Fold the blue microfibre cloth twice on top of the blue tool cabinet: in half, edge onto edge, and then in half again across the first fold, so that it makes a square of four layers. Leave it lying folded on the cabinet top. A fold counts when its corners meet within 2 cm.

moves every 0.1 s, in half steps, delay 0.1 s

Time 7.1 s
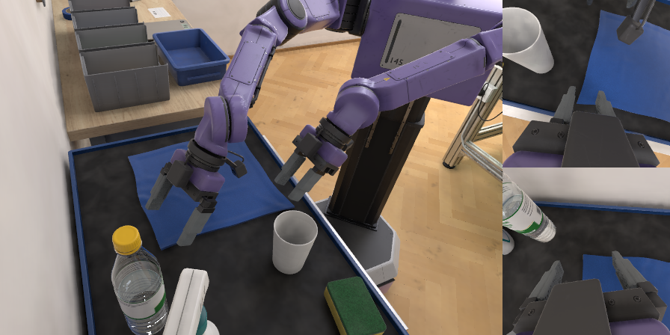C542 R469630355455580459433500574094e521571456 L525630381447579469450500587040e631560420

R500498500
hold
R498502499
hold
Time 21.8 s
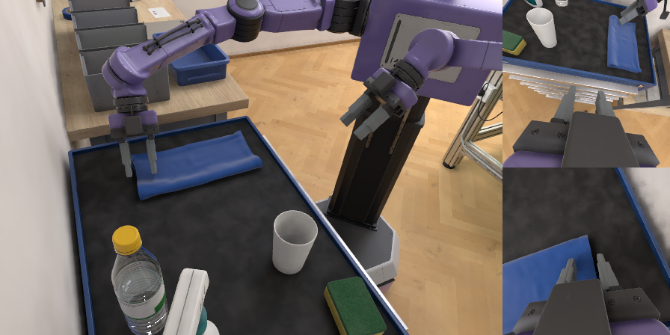C542 R448637394515583446404500473041e499582483 L558609408436571471459500591040e674562399

hold
hold
hold
R500502500500500500496
hold
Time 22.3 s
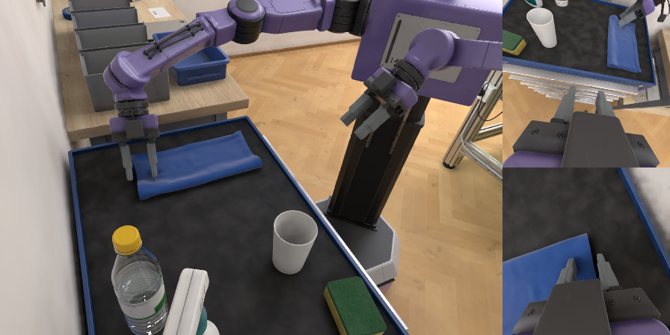C542 R448639394515583446404500473041e499583482 L559609408436571471459500591040e674562399

R500502500500500500496
hold
R500502500500500500496
hold
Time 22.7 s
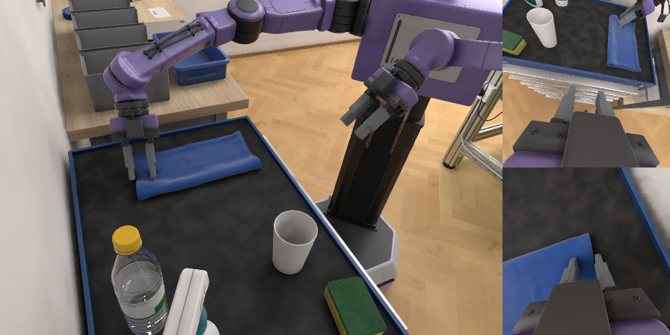C542 R449639394515583446404500473033e499583482 L559609408436571471459500591040e674562399

R498502499502500501496
hold
R498502499500500500496
hold
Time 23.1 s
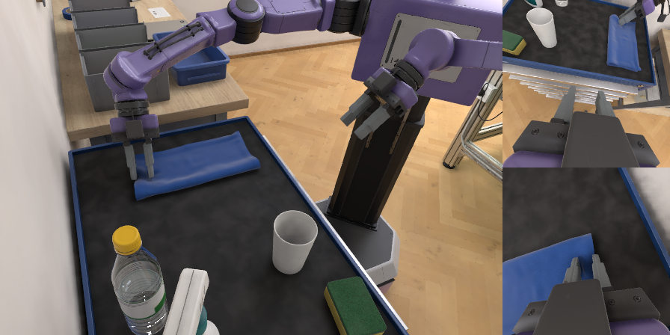C542 R449639394515583446404500473025e499583482 L559609408436571471459500591040e674562399

R500502500500500500496
hold
R500502500500500500496
hold
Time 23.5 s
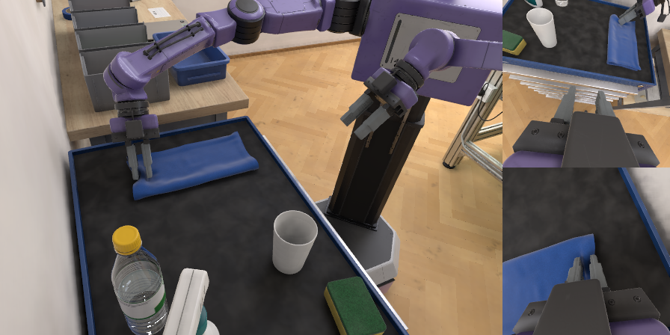C542 R449639394515583446404500473017e499583482 L559609408436571471459500591040e674562399

R497502500500500500496
hold
R498502499502500501497
R500502500
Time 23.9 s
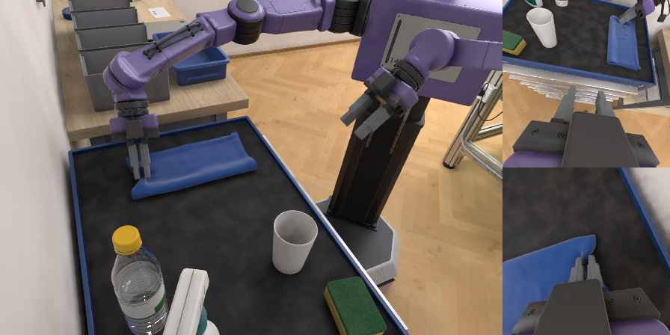C542 R448639394516583446404501473010e499584482 L559609408436571471459500591040e674562399

hold
hold
R500502500500500500497
hold
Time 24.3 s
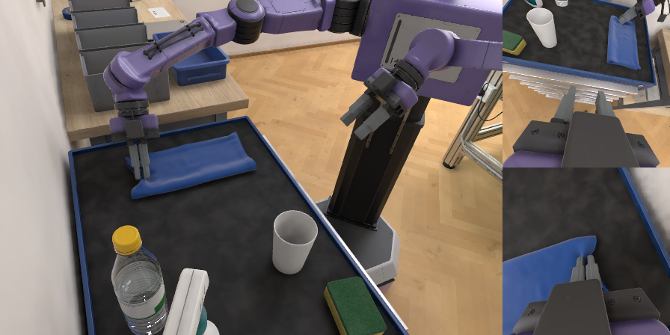C542 R448639394515583446404500473007e499583482 L559609408436571471459500591040e674562399

hold
hold
R506474502496500507500
R513446506494500513505
R527422512490500518500
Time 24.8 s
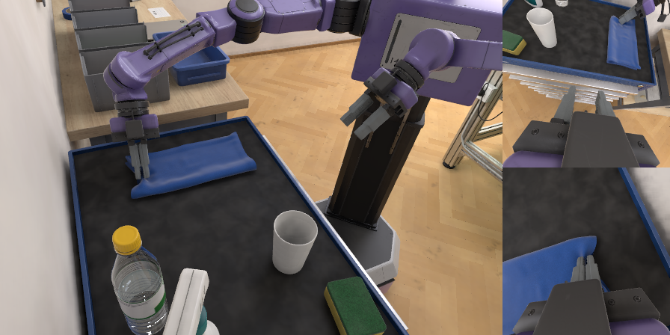C542 R449639394514583446404499473006e499583483 L559609407436571471459500591040e674562399

R541416519489500519500e476462606
R555420525489500522500e480474607
R563428527489498522500e489488606
R572442530490498521500e495498598
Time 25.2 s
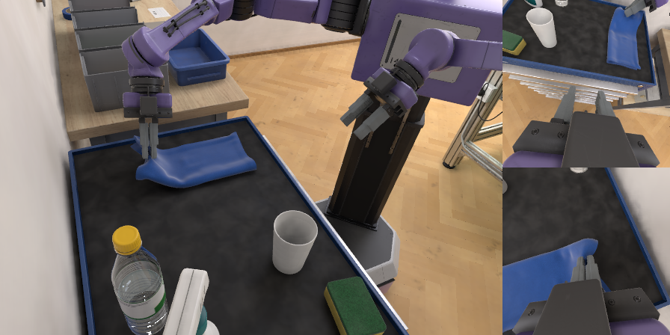C542 R454625397504581441404486474006e494575502 L559609408436571471459500591040e674562399

R573454531490498518500e498510585
R554470523494500513500
R528486510496500507500
hold
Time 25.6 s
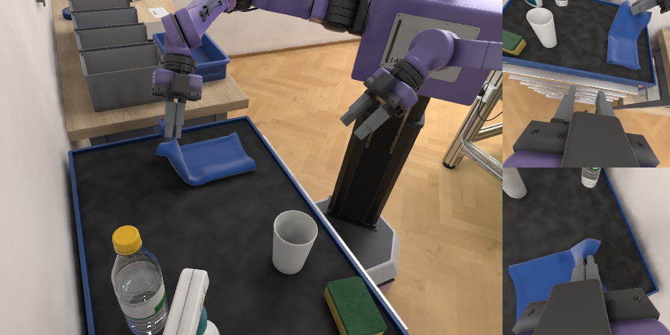C542 R466616402495577436407473475006e493576517 L559609408436571471459500591040e674561399

hold
hold
R502498501
hold
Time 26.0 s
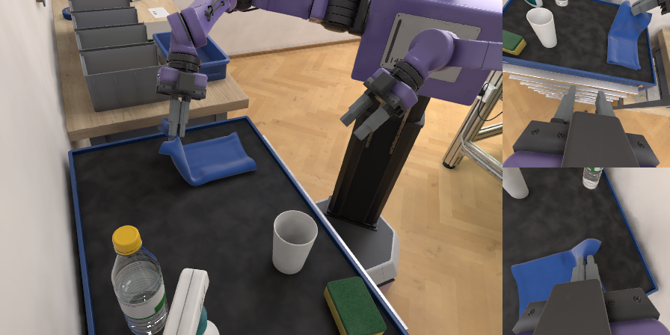C542 R467616402494577436407472475006e493576518 L558609407436571471459500591040e674561399

R502498501
hold
hold
hold
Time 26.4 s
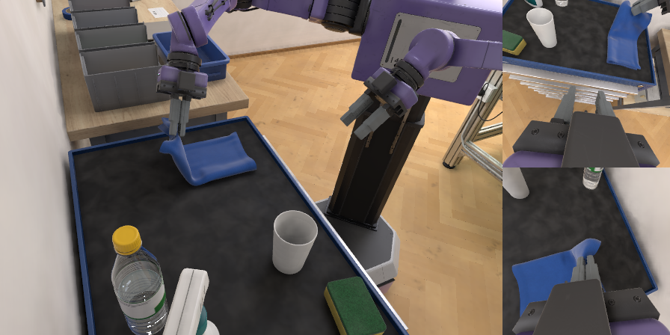C542 R467616402494577436407472475006e493576518 L559609408436571471459500591040e674561399

hold
hold
R528494513496500507500
R556492524494500513500
R580494536492500519500
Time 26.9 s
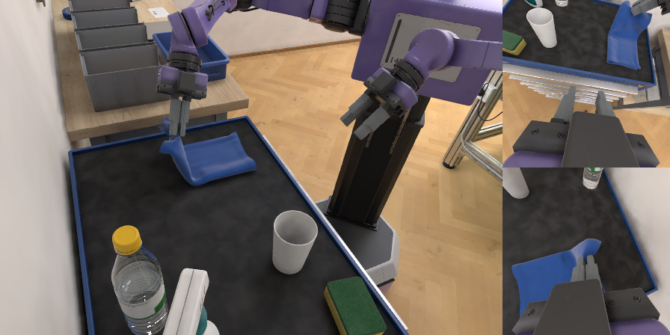C542 R468616403493576436407471475006e493576519 L559609408436571471459500591040e674561399

R590502539490500521500
R590518539489500522500
R585532536489498522500
R578548532489498525500
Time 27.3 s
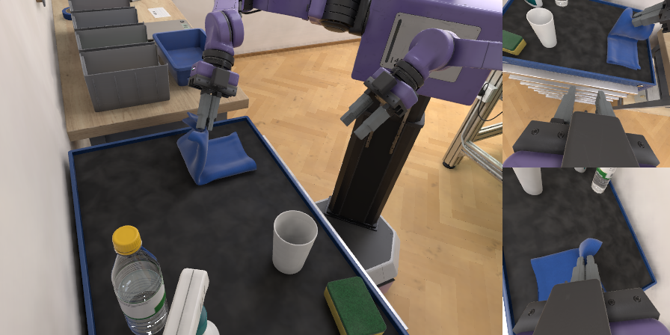C542 R483616409484571431412458478006e495582531 L559609408436571471459500591040e674561399

R569558530489500525500
R557566525489500522500
R543562518489500519500
R528554510491498516500
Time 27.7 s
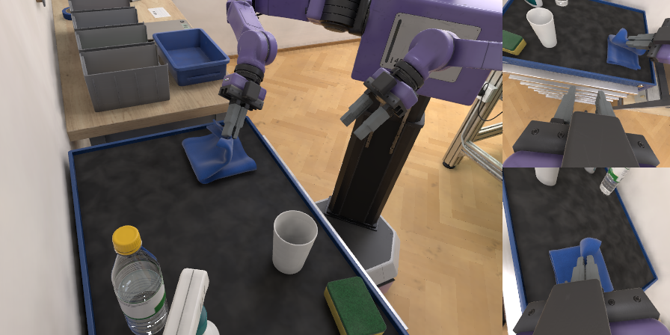C542 R495625415474563427419445481005e498587538 L559609408436571471459500591040e674561399

R516544506494498513500
R506526502
hold
R502502501
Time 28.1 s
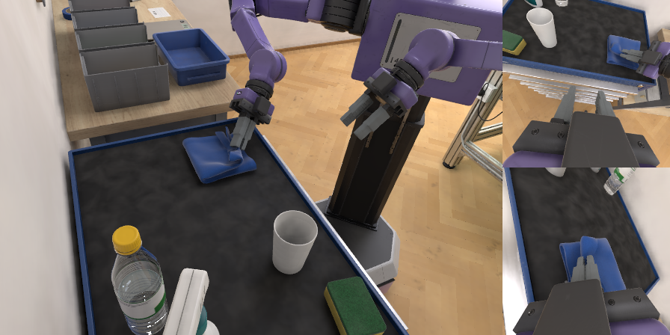C542 R499634416470558424424437483005e498588539 L559609408436571471459500591040e674561399

hold
R500500500
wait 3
R498500499
hold
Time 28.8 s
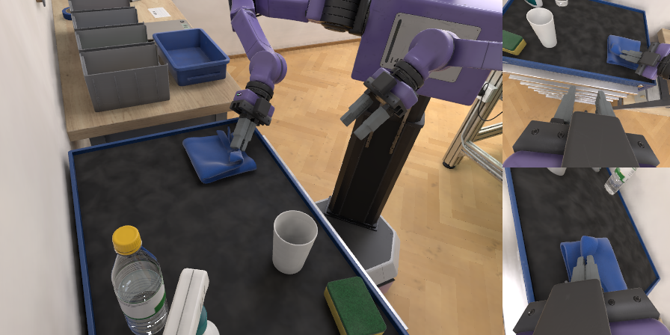C542 R499634416470558424424437483005e498588539 L559609408436571471459500591040e674561399

hold
hold
hold
R500498503499502502523
R502496504
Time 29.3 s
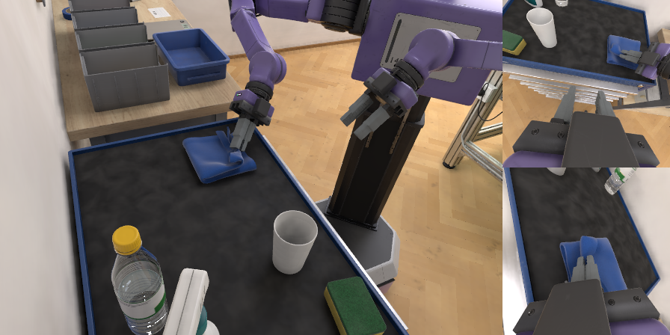C542 R499634416470558424424437483005e498588539 L559609408436571471459500591040e674561399

R503496505
R504494508
R509486518
R511474527503500500500
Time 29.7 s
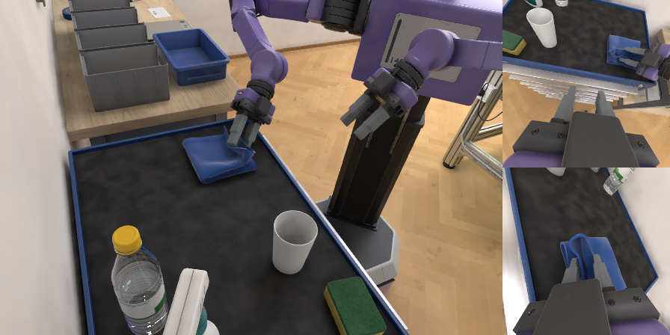C542 R499633417469557424424437484028e499589540 L559609408436571471459500591040e674561399

R511462533514500493500
R511458530526502488500
R510452522535502483500
R508450515540502481500
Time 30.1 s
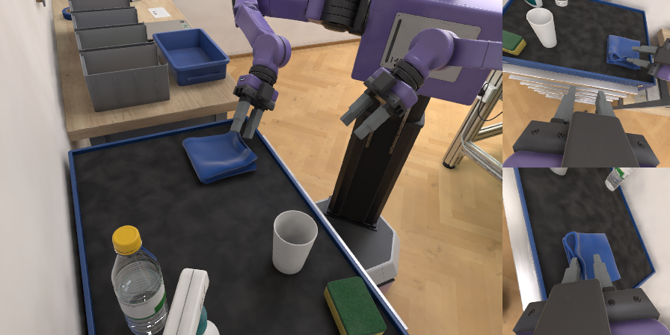C542 R501627423471565430422442479028e501590544 L559609408436571471459500591040e674561399

R505448507541502482500
R503446503541502482500
R503444500541502482500
R503446500538502483500
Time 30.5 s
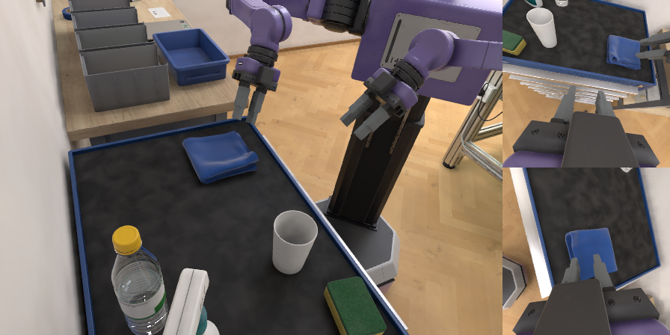C542 R502618424478583448416457467028e497585535 L559609408436571471459500591040e674561399

R503460500527502486500
hold
hold
R500500500502500501500
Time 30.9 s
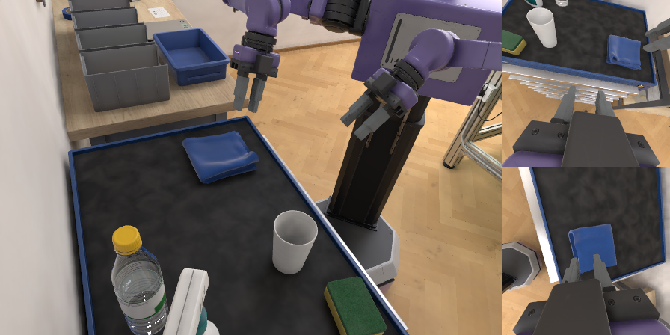C542 R502612424484591461413469463028e494578526 L559609407436571471459500591040e674561399

R500500500
hold
hold
hold
